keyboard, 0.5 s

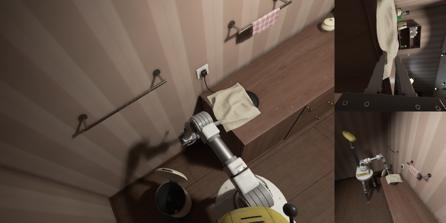R 55 1153 586, 90 12 43, 20 -97 -15, 22. Camera 1973, -20 83 52, 97 23 0

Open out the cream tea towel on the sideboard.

> d17 r11 w7
